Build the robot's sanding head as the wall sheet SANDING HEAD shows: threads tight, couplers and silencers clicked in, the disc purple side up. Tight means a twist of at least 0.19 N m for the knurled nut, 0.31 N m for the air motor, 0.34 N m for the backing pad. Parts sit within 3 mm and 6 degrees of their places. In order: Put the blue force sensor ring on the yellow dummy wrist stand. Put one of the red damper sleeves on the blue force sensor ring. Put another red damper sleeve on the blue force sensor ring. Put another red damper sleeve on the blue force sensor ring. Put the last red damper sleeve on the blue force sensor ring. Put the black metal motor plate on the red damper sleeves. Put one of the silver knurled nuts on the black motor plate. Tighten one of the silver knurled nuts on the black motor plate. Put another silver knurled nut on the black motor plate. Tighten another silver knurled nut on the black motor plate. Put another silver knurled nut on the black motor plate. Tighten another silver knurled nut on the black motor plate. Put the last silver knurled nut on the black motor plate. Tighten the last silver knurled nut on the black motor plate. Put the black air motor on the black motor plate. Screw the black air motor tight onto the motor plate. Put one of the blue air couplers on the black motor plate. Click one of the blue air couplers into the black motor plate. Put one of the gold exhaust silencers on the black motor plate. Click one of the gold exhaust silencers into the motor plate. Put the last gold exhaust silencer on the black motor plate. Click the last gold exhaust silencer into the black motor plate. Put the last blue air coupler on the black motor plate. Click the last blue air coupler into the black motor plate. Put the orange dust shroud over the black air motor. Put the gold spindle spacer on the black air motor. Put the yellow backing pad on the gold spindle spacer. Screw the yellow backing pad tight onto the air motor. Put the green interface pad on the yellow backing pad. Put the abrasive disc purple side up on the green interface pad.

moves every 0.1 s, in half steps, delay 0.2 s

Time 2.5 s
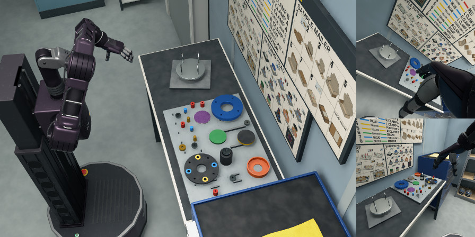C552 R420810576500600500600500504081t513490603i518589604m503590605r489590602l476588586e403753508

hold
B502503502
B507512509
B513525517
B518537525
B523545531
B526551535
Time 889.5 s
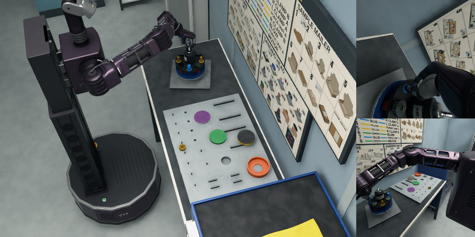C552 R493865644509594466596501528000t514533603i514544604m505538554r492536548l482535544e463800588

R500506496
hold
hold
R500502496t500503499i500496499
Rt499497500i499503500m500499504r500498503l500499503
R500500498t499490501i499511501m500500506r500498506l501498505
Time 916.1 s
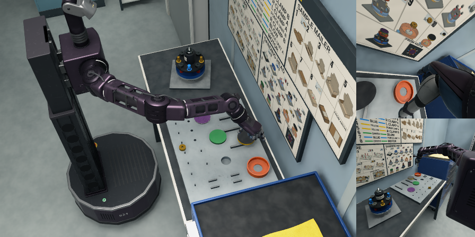C552 R552852495499600501591501458061t513489603i513588604m505537562r492534555l482533550e464798497

R523514462498504500500
R514510477
R507506487498502498500
R502500494
hold
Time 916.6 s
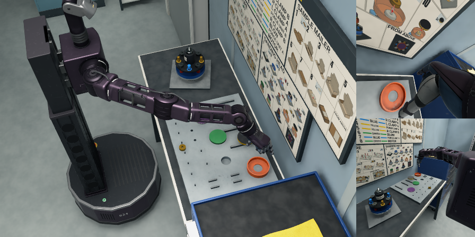C552 R558856486499600500590501455061t513489603i513588604m505537562r492534555l482533550e470805505

hold
hold
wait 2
R496498504
R494496503
hold
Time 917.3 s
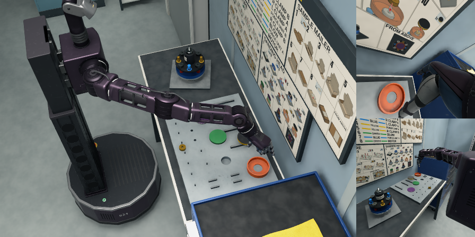C552 R558856486500600500589500455061t513489603i513588604m505537562r492534555l482533550e470805506

R496498502
hold
hold
hold
Rt500498499i501504498m500500503r500500501
Rt500492496i502511495m499506517r499501511l500500502
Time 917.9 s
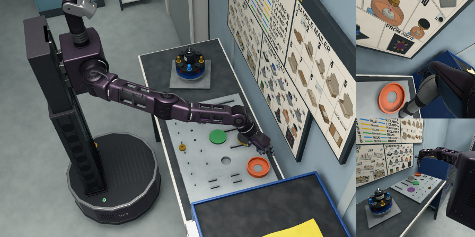C552 R558856486500600500589500455061t513489603i513588604m505537562r492534555l482533550e470805505

Rt498485492i504516491m498534534r497517533l499504522
Rt499483489i504519487m498563527r496552539l495530538
Rt500488491m500562510r497573518l492565522
Rt501494494r500557499l492564499
Rt501498496i501504496m500517493r502524493l496538485
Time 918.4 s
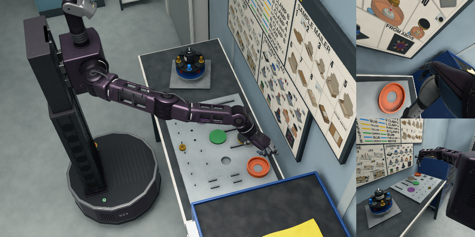C552 R558856486500600500589500455081t512471592i517607593m503593598r488581598l478564589e470805505

Rm500507496r501510494l500512490
Ri500501499l500506493
R496506502e502506502
R496520502e502522504
R498536502e502542504
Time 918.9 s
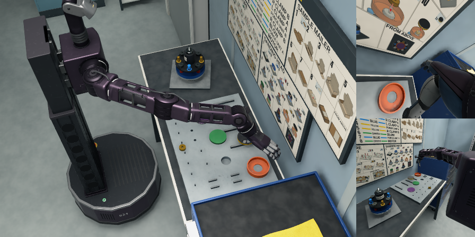C552 R558856486500600500589500455081t513469589i518610589m503610591r489611588l474604572e470805505

R498548502e502554502
R496556502e502558502
R496558500e502558502
R496554500e502554502
R496542502e500548500
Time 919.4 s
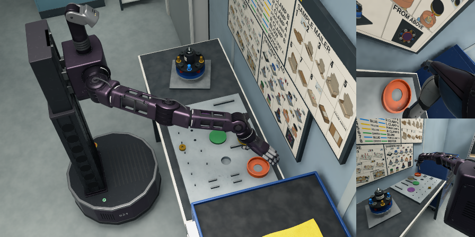C552 R558870486500600500589500455081t513469589i518610589m504610591r489611587l474605570e470818506

R496526502e500536498
hold
hold
hold
hold
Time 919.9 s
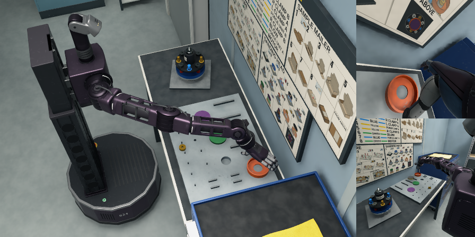C552 R558876486500600500589500455081t513469589i518610589m504610591r489611587l474605570e470824505

R498500502e502502500
Re504504502
hold
Rt500500501i500499501m500500501r500499501
R496500502l501500501
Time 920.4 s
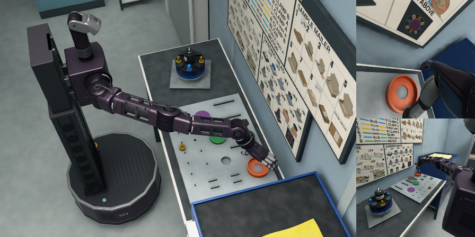C552 R558876486500600500589500455081t513469589i518610589m504610591r489611587l474605570e470825506

R496502502t500501502i500498502m500498502r500498502l501499502
R496510502t500502502i500499501m500499501r500497503l501498503
R498518504t500500501i500498501m500498501
R498524504t500504503i500495504m500495504r500495504l501497504
R498528504i500495504m500495504r500495504l501495505
R498528502t500503503i500495504m500495504r500495504l501496504
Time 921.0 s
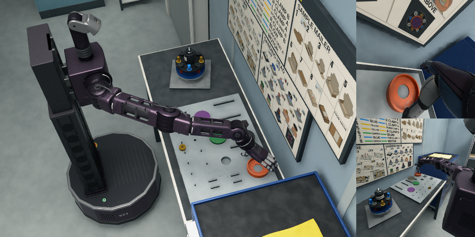C552 R558878486500600500590500455081t513470591i517608591m503609592r489608590l475603572e470826505

R498526502t500502502i500495504m500495504r500495503l501497503
R498520504t500502502m500496503r500497502
R498516504t500503502i500497502m500497502r500498501l500498502
R496510502t500504502
R496506502t500502501i500498501m500499500
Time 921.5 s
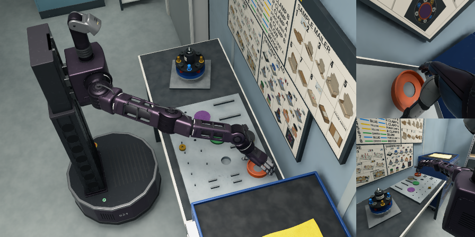C552 R558885486500600500589500455081t513475595i517601598m504601599r489601596l476598578e471830507

R496502500t500501500i500498501m500498500
Rt500501501i501500500m500499500
Rt500501501
Rt501501501m500501500
Rt500501500
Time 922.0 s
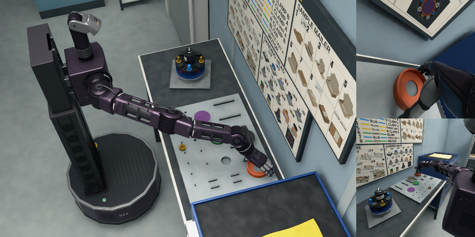C552 R558887486500600500590500455081t513479597i518598599m504599599r489600596l476597579e471831508

Rt500505503i500495503m500496503r500496503l500495504
hold
Ri500495503m500495503r500495503l500496503
Ri500495503m500495503r500495503l500496503
Ri500495503m500495503r500495503l500496503
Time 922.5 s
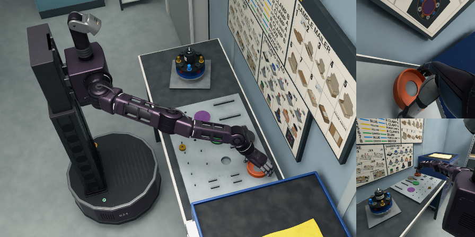C552 R558887486500600500589500455081t513483600i518595601m504596602r489597599l476592583e471831508

Rt500506503i500494503m500495502r500495502l501495503
Ri500498501m500494501r500494501l501495503
Rt500501500m500495500r500495500
Rt500502500m499500500r500495500
Rt500509503i499495502m500499500l500498501
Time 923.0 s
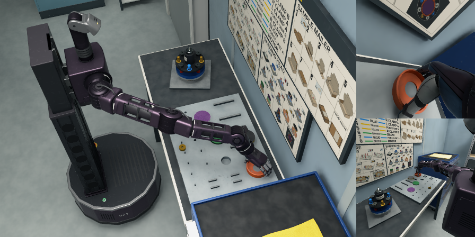C552 R558887486500600500589500455081t513485602i518591604m504588605r489587602l477585587e471831508

Rt500516505i499492503m500498501
Rt500519505i499490503m500495501
Ri500491503
Rr500496501
R498498502t500517504
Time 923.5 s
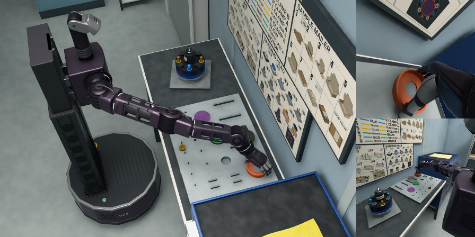C552 R558887486500600500590500455081t513487602i518590604m503588605r489585602l477583588e471831508

R498496502i500490503
R498492500
R498486500
R498480502
R496476502
R496476502
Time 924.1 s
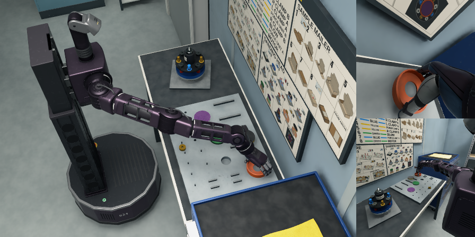C552 R558886486500600500589500455081t513487602i518590604m503588605r489584602l477583588e471830507

R498478502
R498482502
R498486502
R496490500
R496492502
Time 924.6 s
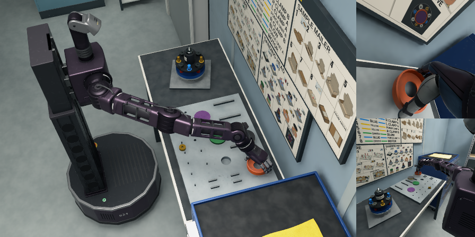C552 R558881486500600500590500455081t513487602i518590604m503588605r489584602l477583588e470827506

hold
hold
hold
R498496502
R498486502e504492504
R498470502e502474502
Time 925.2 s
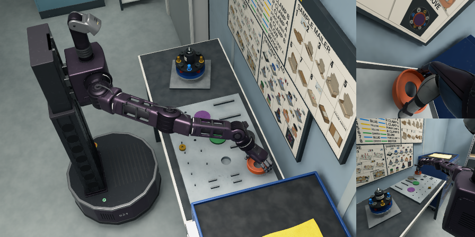C552 R558880486500600500589500455081t513487602i518590604m503588605r489584602l477583588e470826506

R496452502e500458500
R496442502t499516504i499491503r501498500e500450500
R496438502e498446498
R496448502e500452500
R496454502e502458500
